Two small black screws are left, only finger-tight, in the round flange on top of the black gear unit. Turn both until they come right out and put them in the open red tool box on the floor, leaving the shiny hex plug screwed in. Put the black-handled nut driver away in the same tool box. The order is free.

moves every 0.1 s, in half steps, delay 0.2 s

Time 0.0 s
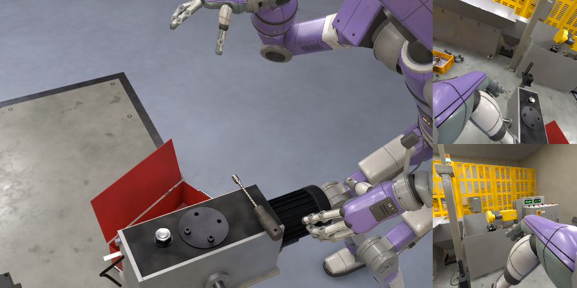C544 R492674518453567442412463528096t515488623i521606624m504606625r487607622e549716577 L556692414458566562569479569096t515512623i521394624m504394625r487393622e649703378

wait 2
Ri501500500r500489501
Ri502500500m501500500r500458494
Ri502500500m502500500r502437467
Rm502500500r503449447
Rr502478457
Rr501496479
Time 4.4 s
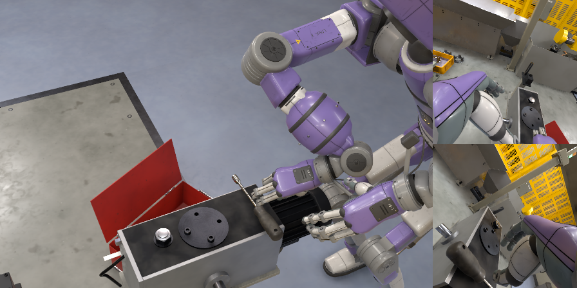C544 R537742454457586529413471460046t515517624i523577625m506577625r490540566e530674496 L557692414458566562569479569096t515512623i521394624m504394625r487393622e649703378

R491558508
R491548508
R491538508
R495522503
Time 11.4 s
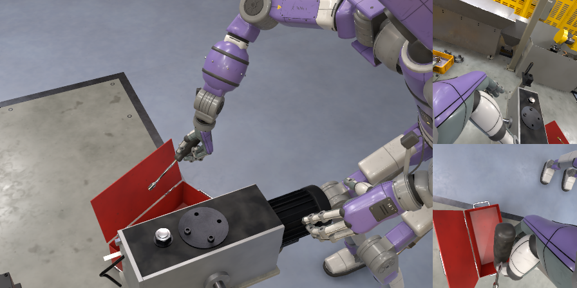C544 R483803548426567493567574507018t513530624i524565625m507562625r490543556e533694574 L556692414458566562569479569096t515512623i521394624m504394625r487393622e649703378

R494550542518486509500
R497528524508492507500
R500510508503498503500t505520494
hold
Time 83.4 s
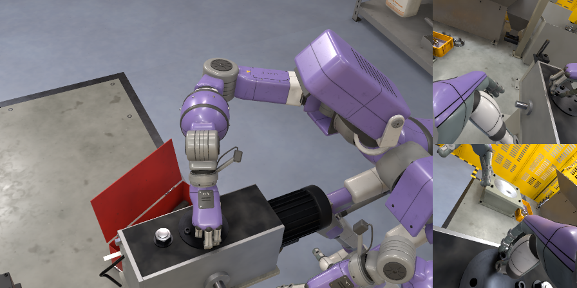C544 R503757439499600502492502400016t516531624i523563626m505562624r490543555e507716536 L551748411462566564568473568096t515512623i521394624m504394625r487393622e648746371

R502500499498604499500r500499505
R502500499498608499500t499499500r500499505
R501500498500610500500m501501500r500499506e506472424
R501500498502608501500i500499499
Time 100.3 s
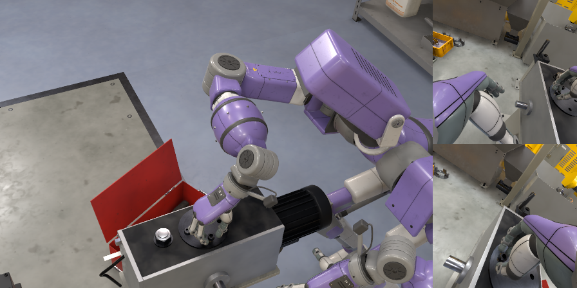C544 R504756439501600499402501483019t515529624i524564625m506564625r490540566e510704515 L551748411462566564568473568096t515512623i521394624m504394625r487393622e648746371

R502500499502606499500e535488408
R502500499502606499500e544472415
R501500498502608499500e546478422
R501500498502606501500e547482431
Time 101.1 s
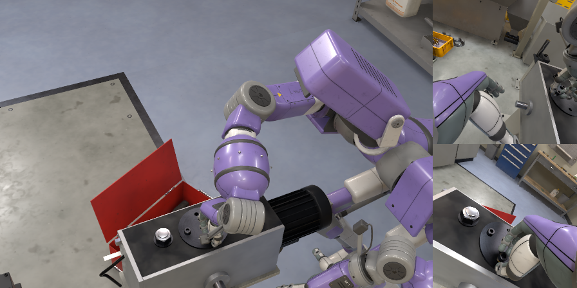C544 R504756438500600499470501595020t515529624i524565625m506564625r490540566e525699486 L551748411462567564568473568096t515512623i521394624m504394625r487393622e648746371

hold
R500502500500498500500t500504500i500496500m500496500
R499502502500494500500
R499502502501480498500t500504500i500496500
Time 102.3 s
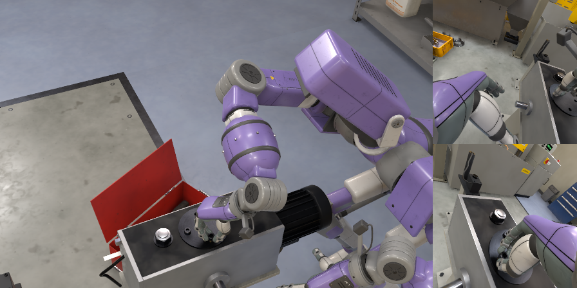C544 R504757439501600500403501526006t516537623i524559625m506558624r490540563e516696505 L551748411462566564568473568096t515512623i521394624m504394625r487393622e648746371

R499498502500394500500i498488496m500490496r500500497e465558596
R498498501500394500500t501521491
R498498501500394500500t501520492i498489496m500491496r500501497
R498498499501396498500t501519492i498490496
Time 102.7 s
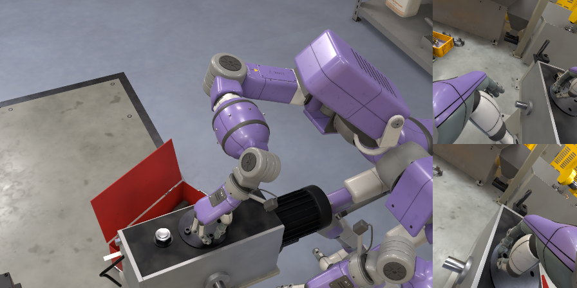C544 R504757439500600501413501451006t516537623i524559625m506558624r490541559e508707525 L551748411462566564568473568096t515512623i521394624m504394625r487393622e648746371

R498498499501394498500t501518493m500492496e499528554
R498498499498396499500t500517494i498491497r500501499
R498498499498398499500t500516494i498492497m500493497
R498498499501398498500t500516494r499501499
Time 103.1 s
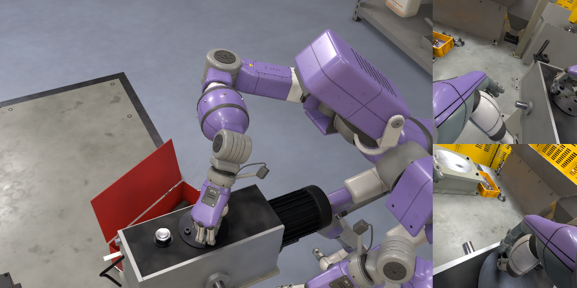C544 R503757439500600501469501405007t516536623i524558625m506557624r490542557e507713537 L551748411462566564568473568096t515512623i521394624m504394625r487393622e648746371

R499498498500400500500t500515495i498493497m499494497
R499502498500396500500r500501499e497528441
R499502498500396500500m500493497
R501500498500428500500t501516494i498492497
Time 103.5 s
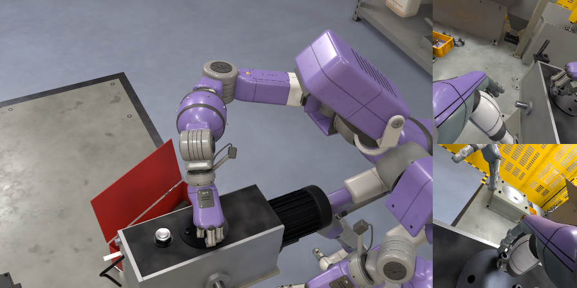C544 R503756439500600501540501409007t515536624i524559625m505558624r489543556e506721530 L551748411462567564568473568096t515512623i521394624m504394625r487393622e648746371

R501502498500466500500
hold
R500500500
Rt501514495i499493498m500494497
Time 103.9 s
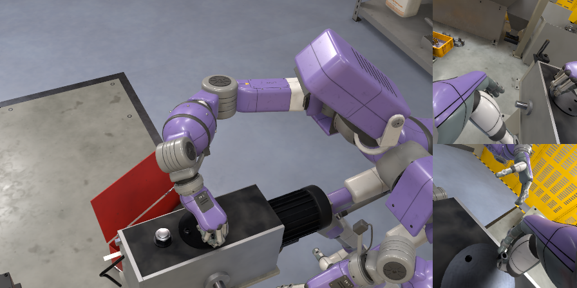C544 R503756439500600500568500426007t515536624i523559625m506557624r490543555e507722522 L551748411462567564568473568096t515512623i521394624m504394625r487393622e648746371

R500500500502502501500t500506498i500497499m500498499
R500500500502506501500t500499500i500501500m500501500
R502500501500516500500
R500500500500530500500t500498500i499502500m500502500
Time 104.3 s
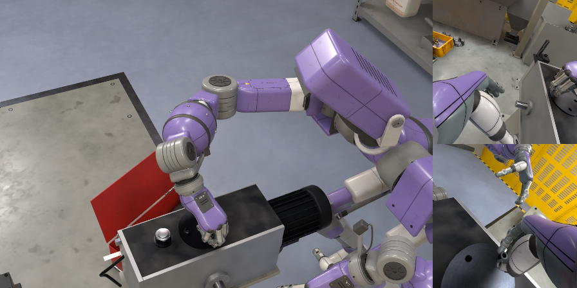C544 R503756439500600500566501425009t515535624i524560625m506558624r490543555e507722522 L551748411462566564568473568096t515512623i521394624m504394625r487393622e648746371

R499502502500558500500t500498500i500502500m500502500e498484549
R499500502500586500500t500498500i500503500m500503500
R501498502500598500500m500502500
R502498501498598499500t500498500m500502500r500499502
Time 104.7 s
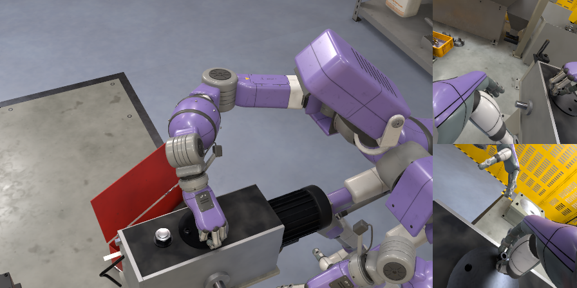C544 R503756439500600501541501409013t515533624i523562625m506560624r490543555e506721528 L551749411462566564568473568096t515512623i521394624m504394625r487393622e648746371

R504500501498598499500m500502500r500499505
R504500501498598499500t500498500r500499505e502480499
R502500499500598500500r500499505
R501498498500602500500m500501501r500499505
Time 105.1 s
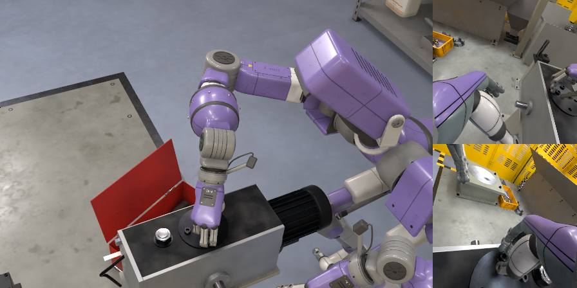C544 R504756439500600501464501407018t515530624i523564625m506563625r490542560e507713536 L551748411462566564568473568096t515512623i521394624m504394625r487393622e648746371

R501498498499606502500r500499504
R501500498499608502500r500499503e508474417
R501500498500606500500r500499502
R502500499502608501500e521474400
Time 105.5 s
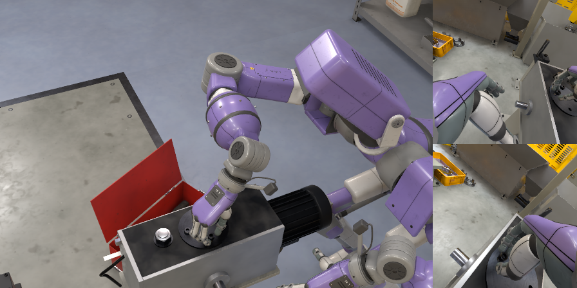C544 R504756439501600500410501455019t515530624i523564625m506564625r490541565e508709524 L551748411462567564568473568096t515512623i521394624m504394625r487393622e648746371

R502500499502608501500e526478403
R501500498502608501500e531482407
R500502500502606499500e537482411
R502500499502606499500e540482422
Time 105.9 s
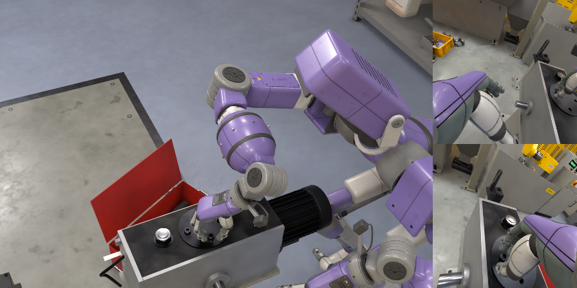C544 R504756439500600499405501531019t515530624i523564625m506564625r490540566e513705505 L551748411462567564568473568096t515512623i521394624m504394625r487393622e648746371

R502498499502606501500e544480428
R501500498500606500500e547478432
R501498498500584500500e540482449
R499498498500544500500
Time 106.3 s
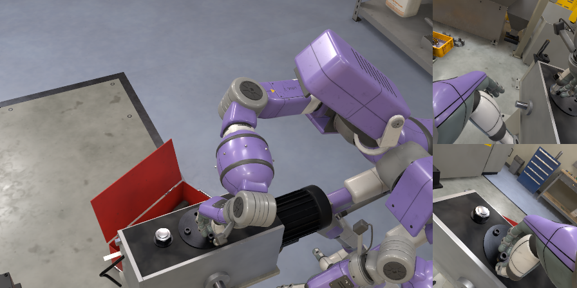C544 R504756438500600500445500584019t515530624i523564625m506564625r490540566e519702493 L551748411462567564568473568096t515512623i521394624m504394625r487393622e648746371

R500500500500514500500
hold
R500500500
R500500500500498500500t500504501i500497501m500495500
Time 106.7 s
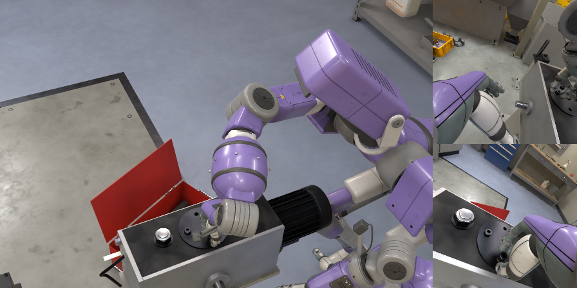C544 R504756438500600499472501596019t515530624i523564625m506564625r490540566e524700486 L551748411462566564568473568096t515512623i521394624m504394625r487393622e648746371

R500500500500496500500
R499500502500488500500t500504500i500496500m500494500
R500500500500476500500t500506500i500493500m500494500
R500500500500452500500t500504500m500494500e486492527
R500500500500420500500t501503499i500498499m500499499
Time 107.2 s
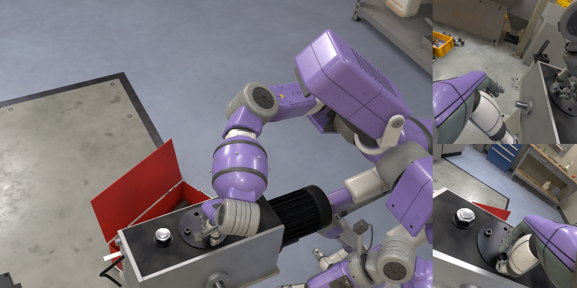C544 R504756438500600499467501594011t515533625i524561626m506559626r490540566e524699487 L551748411462566564568473568096t515512623i521394624m504394625r487393622e648746371

R499500502500398500500t501508497i499497498m500497498r500500499
R502500501500390500500t502513495i498495497m500495496r500500497
R500500500500388500500t502514495i498493497e464496585
R499500502501388498500t502512496m499494497r500500497e458522594
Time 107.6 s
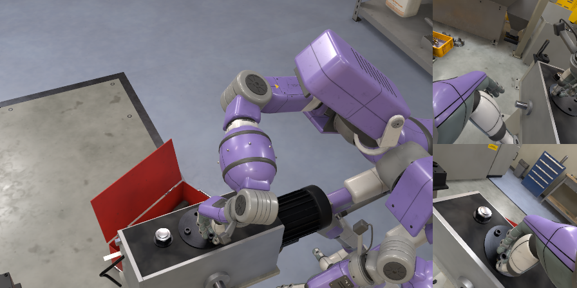C544 R504756439500600500420500560009t515535624i524560626m506557626r490540565e518695499 L551748411462566564568473568096t515512623i521394624m504394625r487393622e648746371

R499500502501390498500r500500497e453558597
R500500500500388500500e456578600
R498500501500390500500m500495498r500500497
R499500502500390500500
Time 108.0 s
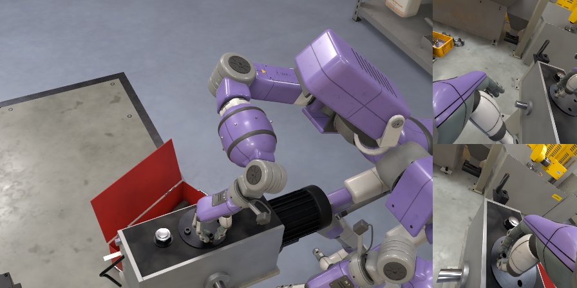C544 R504756439501600501402501482007t515536624i524559625m506557625r490540561e509705519 L551748411462566564568473568096t515512623i521394624m504394625r487393622e648746371

R499500502500392500500r500501497
R498500501499396498500e498530558 Le500502500
R496500501501396498500
R498500499501398498500t500511497r500501498
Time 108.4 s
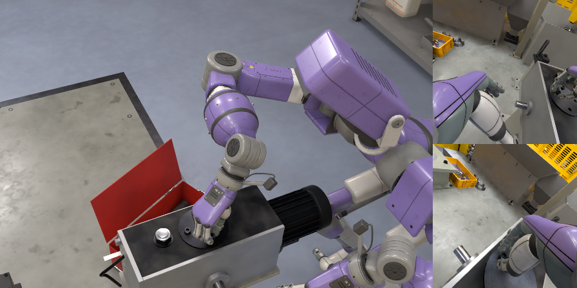C544 R504756439500600501444501417007t516536624i524560625m506557625r490541558e507713535 L551748411462566564568473568096t515512623i521394624m504394625r487393622e648746371

R498502499499406498500
R501500498499440498500
R501496498t500511496r500501500
R500490500
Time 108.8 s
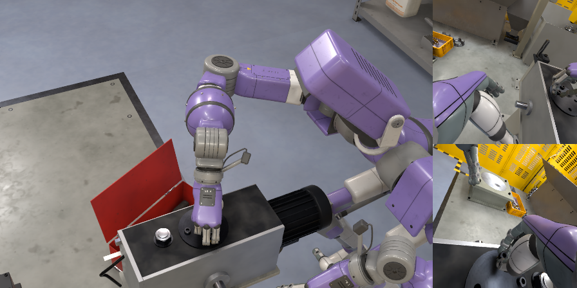C544 R503756439500600500508500400007t515536624i524559625m506557625r490542556e507719535 L551748411462566564568473568096t515512623i521394624m504394625r487393622e648746371

R500488500
R500484500e500486500
R500482500e500482500
R500486500e500490500
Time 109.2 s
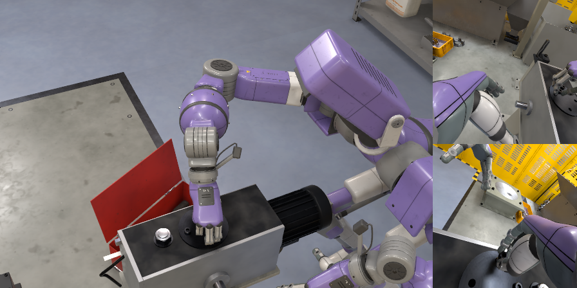C544 R503754439500600501513501401007t515536624i524559625m506557625r490543556e507718534 L551748411462566564568473568096t515512623i521394624m504394625r487393622e648746371

hold
hold
hold
R500468500499504502500
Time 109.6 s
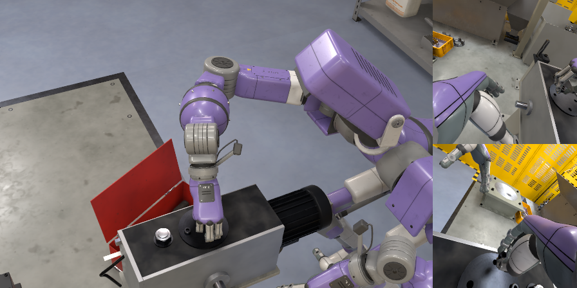C544 R503752439500600501513501401007t515536624i524559625m506557625r490543556e507716534 L551748411462566564568473568096t515512623i521394624m504394625r487393622e648746371

R499440504498510501500
R487436521495520503500
R472458540494528505500
R465478548494534507500e511484562
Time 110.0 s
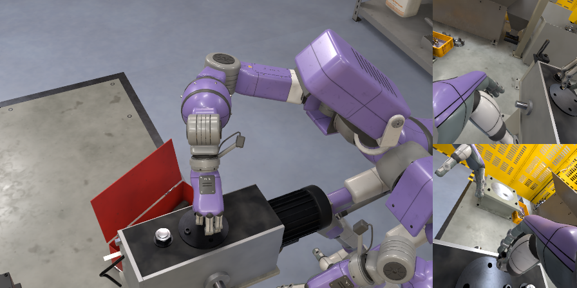C544 R502743440499600499505499400007t515536624i524559625m506557625r490543556e507712536 L551748411462566564568473568096t515512623i521394624m504394625r487393622e648746371

R467492549494536507500e513488562
R463500556494538505500e515494563
R455502562494538505500
R451504567492538506500
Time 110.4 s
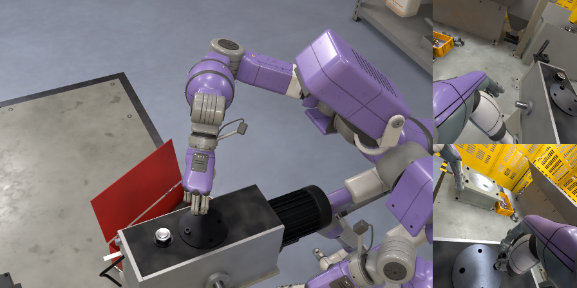C544 R495740451494600496480494402007t515536624i524559625m506557625r490543556e510710549 L551748411462566564568473568096t515512623i521394624m504394625r487393622e648746371

R450506571492538506500
R454512572494536505500
R458518571494536505500
R463530577494538507500t499511496i499492497e530518561
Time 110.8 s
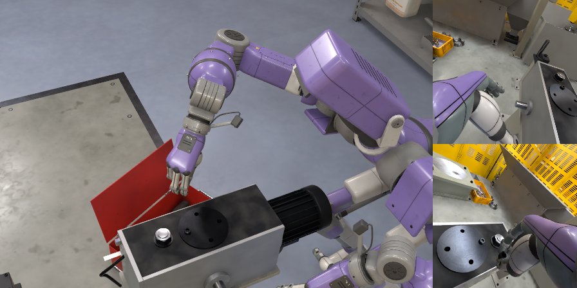C544 R484741465489599493455488412007t515536624i524559625m506557625r490543556e514713562 L551748411462566564568473568096t515512623i521394624m504394625r487393622e648746371

R469540578494538507500e534518560
R476556576497536503500e535520558
R482570576500532500500
R494580571505526497500
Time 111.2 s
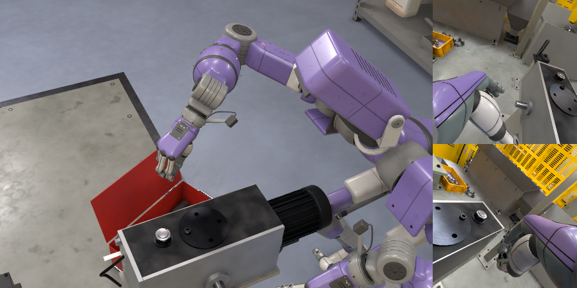C544 R477750481483598492433483428007t514536624i524559625m506557625r490543556e521717575 L551748411462566564568473568096t515512623i521394624m504394625r487393622e648746371

R502588565508520494500
R510594559508516494500
R515594555508514494500
R518596551506512493500
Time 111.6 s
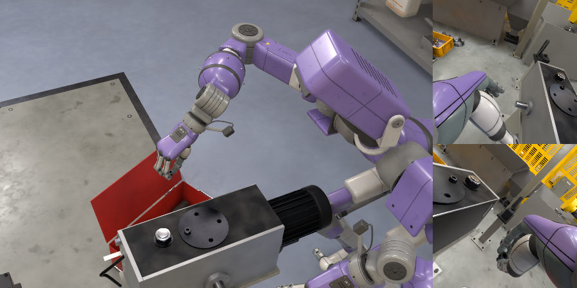C544 R477768495485599499422488439007t514536624i524558625m506557625r490543556e527723583 L551748411462566564568473568096t515512623i521394624m504394625r487393622e648746371

R518596551506512493500
R520598552506512493500
R521596550506512495500
R519598549506512495500
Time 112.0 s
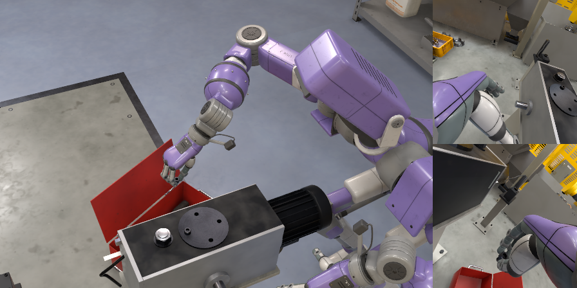C544 R481788507490599505416494446007t514536624i524558625m506557625r490543556e532728588 L551748411462566564568473568096t515512623i521394624m504394625r487393622e648746371

R518598551506512493500t502511497i498493498e510514507
R518594551506512493500e507512504
R520596552506512495500e504514501
R521596550506512495500
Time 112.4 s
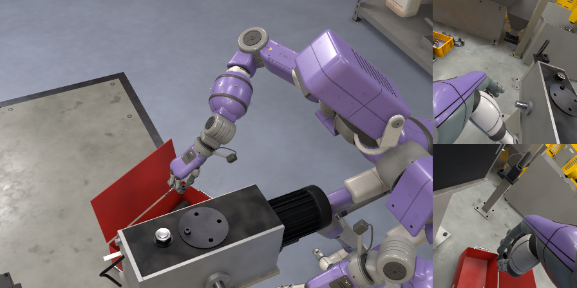C544 R485808517495599509412500453007t514536624i524559625m506557625r490543556e535731590 L551748411462566564568473568096t515512623i521394624m504394625r487393622e648746371

R518596551506512495500
R518598551506512493500
R519596549506512495500
R521598550506512495500
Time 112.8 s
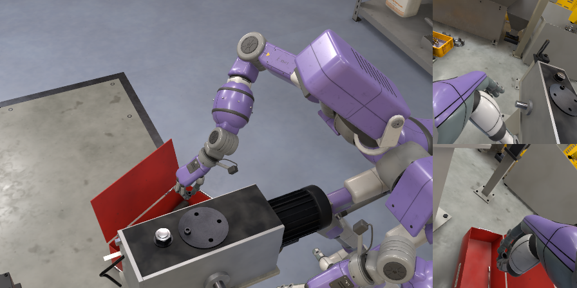C544 R490828528499599514408505461007t515536624i524559625m506557625r490543556e535735589 L551748411462566564568473568096t515512623i521394624m504394625r487393622e648746371

R520596552506512495500
R518596551506512493500e488536478
R518598551506514493500e485538473
R517594549507514496500
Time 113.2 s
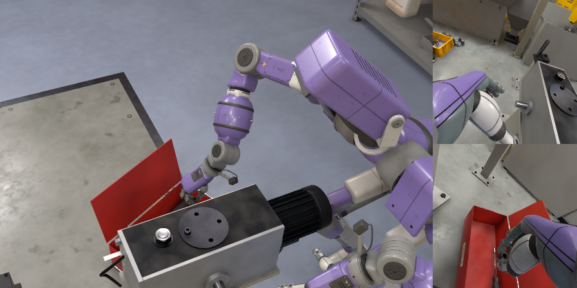C544 R494849539505598518405510470007t515536624i524559625m506557625r490543556e533743586 L551748411462566564568473568096t515512623i521394624m504394625r487393622e648746371

R518596551507514496500
R515596548508516494500
R513600550509516492500
R508596544506512493500e501564454
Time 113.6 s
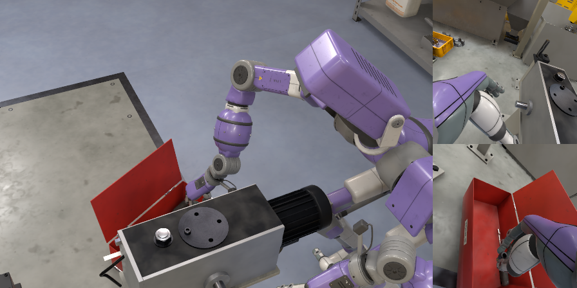C544 R498870550511597522403515480007t515536624i524559625m506557625r490543556e532754579 L551748411462566564568473568096t515512623i521394624m504394625r487393622e648746371

R503594540503508497500e508568452
R492590533502504499500e514572446
R486578527502504501500e521572444
R480566517502504501500e522568438
